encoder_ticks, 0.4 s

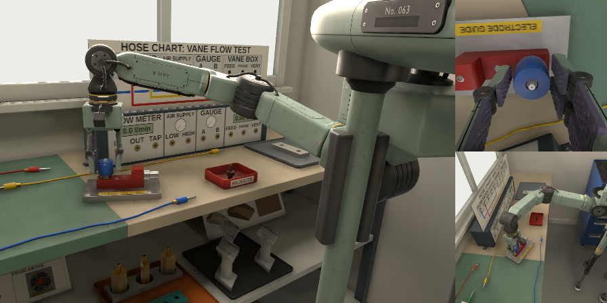R joints -21 103 -82 71 -80 101 -83, 549 511 77, 0 0 -100, 6 100 0, 43. Torso joints 563. Base. Camera -348 444 392, 92 -24 -30, -24 -97 5
1810,3220,1110,2860,1140,3198,1108,43,563,0,0,2048

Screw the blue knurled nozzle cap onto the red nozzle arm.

1807,3204,1131,2859,1119,3213,518,43,563,0,0,2048
